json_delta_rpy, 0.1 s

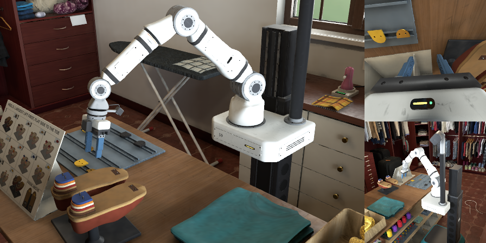R 695 -163 142, 25 4 -97, -1 100 4, 58. Base. Camera 1305 980 806, -61 -68 -41, -74 68 -2

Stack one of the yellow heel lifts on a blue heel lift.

{"arm": {"position": {"x": -4.6, "y": -22.4, "z": -10.2}, "rotation": {"roll": -0.2, "pitch": -0.3, "yaw": -0.3}}}
